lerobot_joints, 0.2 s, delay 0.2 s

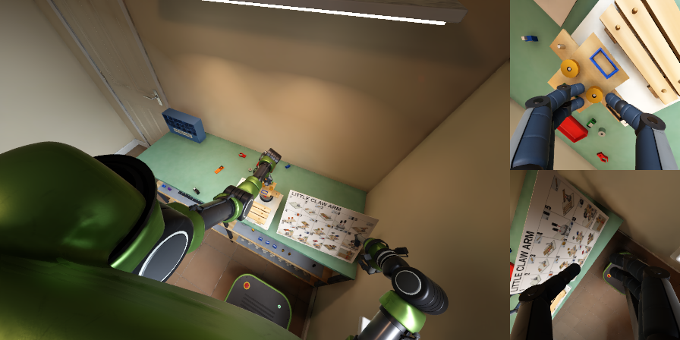R joints 17 -20 142 35 -83 129, 400 -241 1151, 26 -1 -97, -75 -63 -19, 41, tips 0 -30 145, 12 28 147, -12 29 147. L joints 1 32 49 -23 -102 -48, 625 254 950, 11 -11 -99, -67 72 -15, 30, tips 0 24 145, 12 -23 147, -12 -23 147. Torso joints 826. Base. Camera 100 35 1824, 54 28 -79, 46 -89 0
{"right_j1.pos": 16.7, "right_j2.pos": -20.2, "right_j3.pos": 142.5, "right_j4.pos": 35.3, "right_j5.pos": -82.6, "right_j6.pos": 128.9, "right_grip.pos": 33, "right_thumb_x.pos": 0.0, "right_thumb_y.pos": -29.9, "right_thumb_z.pos": 145.1, "right_index_x.pos": 11.5, "right_index_y.pos": 28.5, "right_index_z.pos": 146.6, "right_middle_x.pos": -11.5, "right_middle_y.pos": 28.8, "right_middle_z.pos": 146.9, "left_j1.pos": 0.5, "left_j2.pos": 32.4, "left_j3.pos": 49.0, "left_j4.pos": -23.4, "left_j5.pos": -102.1, "left_j6.pos": -48.2, "left_grip.pos": 23, "left_thumb_x.pos": 0.0, "left_thumb_y.pos": 23.8, "left_thumb_z.pos": 145.3, "left_index_x.pos": 11.5, "left_index_y.pos": -23.2, "left_index_z.pos": 146.7, "left_middle_x.pos": -11.5, "left_middle_y.pos": -22.7, "left_middle_z.pos": 146.8, "t1.pos": 825.7, "forward.pos": 0.0, "left.pos": 0.0, "turn_left.pos": 0.0}

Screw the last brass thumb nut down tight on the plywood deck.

{"right_j1.pos": 16.7, "right_j2.pos": -20.2, "right_j3.pos": 142.5, "right_j4.pos": 35.3, "right_j5.pos": -82.6, "right_j6.pos": 128.9, "right_grip.pos": 33, "right_thumb_x.pos": 0.0, "right_thumb_y.pos": -29.2, "right_thumb_z.pos": 145.1, "right_index_x.pos": 11.5, "right_index_y.pos": 28.6, "right_index_z.pos": 146.5, "right_middle_x.pos": -11.5, "right_middle_y.pos": 29.5, "right_middle_z.pos": 146.8, "left_j1.pos": 3.6, "left_j2.pos": 35.0, "left_j3.pos": 44.5, "left_j4.pos": 2.5, "left_j5.pos": -109.8, "left_j6.pos": 4.9, "left_grip.pos": 24, "left_thumb_x.pos": 0.0, "left_thumb_y.pos": 23.5, "left_thumb_z.pos": 145.2, "left_index_x.pos": 11.5, "left_index_y.pos": -23.3, "left_index_z.pos": 146.7, "left_middle_x.pos": -11.5, "left_middle_y.pos": -22.6, "left_middle_z.pos": 146.9, "t1.pos": 825.7, "forward.pos": 0.0, "left.pos": -0.1, "turn_left.pos": 0.0}
